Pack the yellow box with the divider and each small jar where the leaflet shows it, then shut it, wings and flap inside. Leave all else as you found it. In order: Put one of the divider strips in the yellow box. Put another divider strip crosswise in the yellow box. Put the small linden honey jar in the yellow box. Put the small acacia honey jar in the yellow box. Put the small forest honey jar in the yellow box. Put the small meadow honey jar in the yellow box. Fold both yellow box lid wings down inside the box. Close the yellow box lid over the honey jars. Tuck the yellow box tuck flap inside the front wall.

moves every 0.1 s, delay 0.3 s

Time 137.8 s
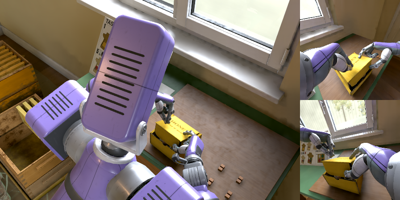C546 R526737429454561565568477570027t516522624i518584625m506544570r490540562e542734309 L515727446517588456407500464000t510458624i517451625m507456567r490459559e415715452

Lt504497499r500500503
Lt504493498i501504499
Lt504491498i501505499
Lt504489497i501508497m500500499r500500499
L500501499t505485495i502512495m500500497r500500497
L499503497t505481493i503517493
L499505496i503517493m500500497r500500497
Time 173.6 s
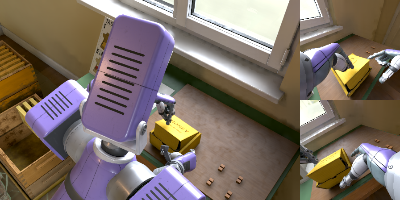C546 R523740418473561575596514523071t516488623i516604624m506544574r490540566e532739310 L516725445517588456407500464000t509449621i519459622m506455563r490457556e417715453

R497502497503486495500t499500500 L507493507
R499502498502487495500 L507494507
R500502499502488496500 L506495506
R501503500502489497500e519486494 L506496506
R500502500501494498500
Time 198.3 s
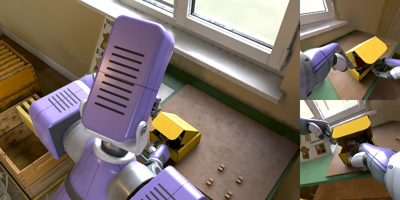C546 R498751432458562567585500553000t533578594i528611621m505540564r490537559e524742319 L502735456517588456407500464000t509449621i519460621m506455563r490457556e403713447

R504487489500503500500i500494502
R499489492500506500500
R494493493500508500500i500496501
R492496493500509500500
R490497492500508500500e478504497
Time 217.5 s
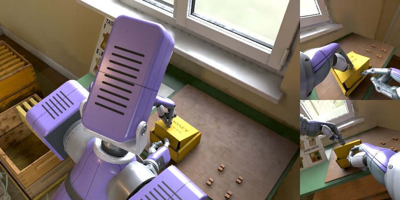C546 R499742425470562573592500539000t533578595i529611621m505540564r490537559e516744315 L516731445517588456407500464000t508452622i518454624m506457574r490460566e415716451

R495499492 L499504498e500504496
R496498492 L498505498
R497498492 L498505498
R497498492 L498506498
R498497491e502499494 L498506498
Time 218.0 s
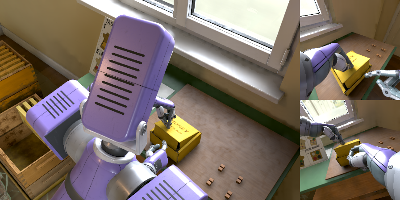C546 R497742421470562573592500539000t533578594i529610621m505540564r490537559e514744312 L515732444517588456407500464000t508451622i518454624m506457574r490460566e414717450

R499497491 L499506498
R500497491 L499505498
R500497491 L499505499
R500497494
hold
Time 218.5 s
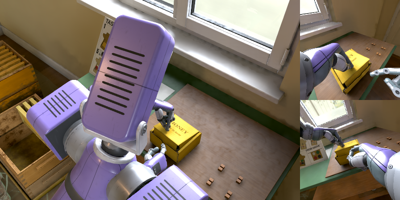C546 R496740416470562573592500539000t533578595i529610621m505540564r490537559e514743308 L514735443517588456407500464000t508452622i518454624m506457574r490460566e413717449

hold
hold
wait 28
L499503499
L499505498
L499507498
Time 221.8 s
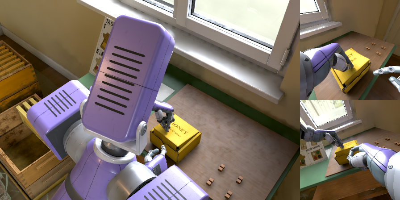C546 R496739414470562573592500539000t533578594i529610621m505540564r490537559e514743307 L514736443517588456407500464000t508452622i518454624m506457574r490460566e412718449

L499508498
L499508499
L499507499
L499506499
L499506499
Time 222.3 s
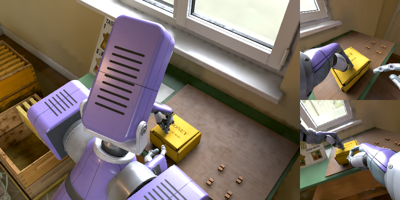C546 R496739414470562573592500539000t533578595i529610621m505540564r490537559e514743307 L514739443517588456407500464000t508452622i518454624m506457574r490460566e411718447

L499505499
hold
L500502500
hold
hold
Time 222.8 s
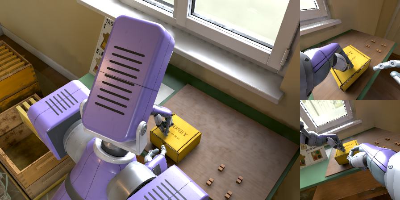C546 R496739414470562573592500539000t533578595i529610621m505540564r490537559e514743307 L513741442517588456407500464000t508452622i518454624m506457574r490460566e410719446

hold
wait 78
L500494500
L500487500
L500481500
L499480500
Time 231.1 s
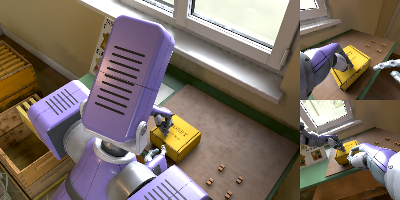C546 R496739414470562573592500539000t533578595i529610621m505540564r490537559e514743307 L513741442517588456407500464000t508452622i518454624m506457574r490460566e410719446

L500479500
L500479500
L498480500
L495481501
L492482502
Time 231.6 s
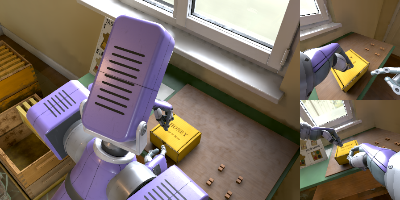C546 R496739414470562573592500539000t533578595i529610621m505540564r490537559e514743307 L513730442517588456407500464000t508452622i518454624m506457574r490460566e412716450

L490483502
L489485502
L489488502
L493493501
hold
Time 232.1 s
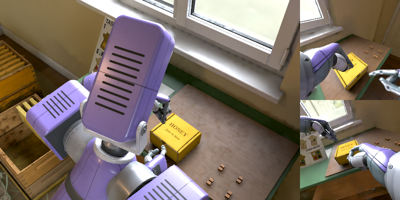C546 R496739414469562573592500539000t533578595i529610621m505540564r490537559e514743307 L509721443517588457407500463000t508452622i518454624m506457574r490460566e409710453

hold
hold
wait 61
B497499500
B488495500
B474489500
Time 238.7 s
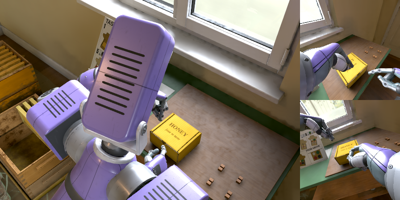C546 R496739414470562573592500539000t533578595i529610621m505540564r490537559e514743307 L507719443517588456407500464000t508452622i518454624m506457574r490460566e408709453

B460483500
B452480500
B450479500
B455481500
L500500501 B467486500
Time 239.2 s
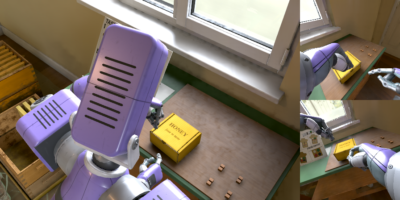C546 R489739400469562573592500539000t533578594i529610621m505540564r490537559e507743292 L500719428517588456407500464000t508452622i518454624m506457574r490460566e401709439

B481493500
hold
hold
hold
hold
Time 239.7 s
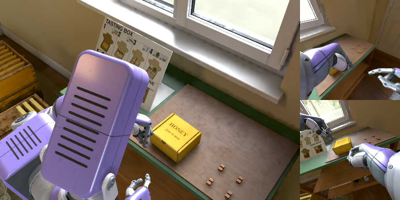C546 R481739384470561573592500539000t533578595i529610621m505540564r490537559e500743277 L492719413518588457407501464000t508452622i518454624m506457574r490460566e393709424

hold
hold
hold
hold
hold
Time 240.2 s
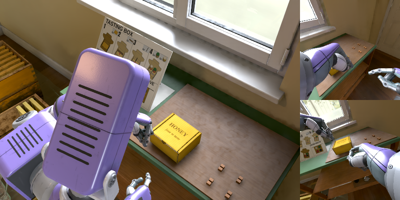C546 R482739385470562573592500539000t533578595i529610621m505540564r490537559e500743278 L493719414517588456407500464000t508452622i518454624m506457574r490460566e394709424

hold
Rt500495507i499499501m500499504r500500501
Rt498476522i496498502m500499520r501496511
Rt490439532i494497502m499523551r499506541
Rt487425524i493496502m499554557r498541561
Rt486438509m499565540r499569550
Rt490460497r502559524
Rm500523500r497533503
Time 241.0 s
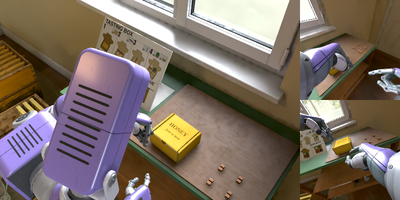C546 R482739385470562573592500539019t528542623i524608623m505545600r487534584e500743278 L493719414517588456407500464000t508452622i518454624m506457574r490460566e394709424

Rr498514498
Rt499496499
hold
hold
L498497501t507514504i498486504
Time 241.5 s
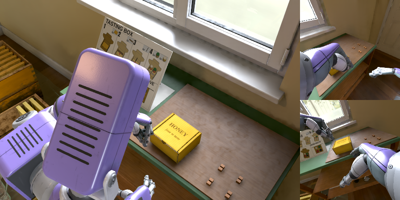C546 R482739385470562573592500539096t516489623i521606624m504606625r488604622e500743278 L493719414517588456407500464000t508452622i518454624m506457574r490460566e394709424

L495493501t506537505i496463505
L491489502t505553503i497447502
L489487502t505550498i499451497
L489487502
L489487503
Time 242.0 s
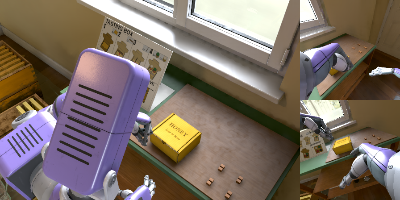C546 R482739385470562573592500539096t515487623i521606624m504606625r487606621e500743278 L492717414517588456407500464012t512472627i515433629m506457574r490460566e392707425

L490489503
L491491502i500497499
L494494502
L496496502
hold
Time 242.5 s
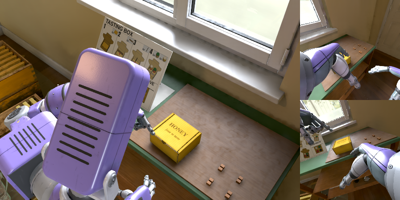C546 R482739385469562573592500539096t515487623i521606624m504606625r487606621e500743278 L486710416518588457407501463070t515512623i516397625m506457574r490460566e388703425

hold
hold
hold
hold
hold
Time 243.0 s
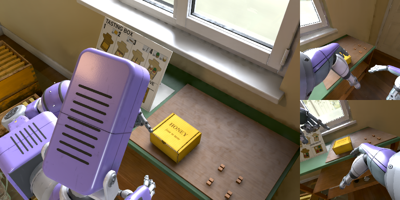C546 R482739385470562573592500539096t515487623i521606624m504606625r487606621e500743278 L484709416517588456407500464071t515512623i515395624m506457574r490460566e387702425

hold
hold
hold
hold
hold
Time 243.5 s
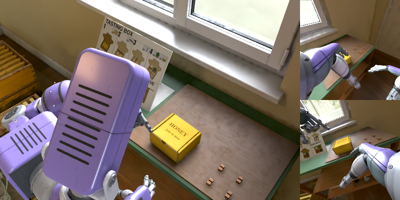C546 R482739385470562573592500539096t515487623i521606624m504606625r487606621e500743278 L484709416517588456407500464071t515512623i515395624m506457574r490460566e387702425

done
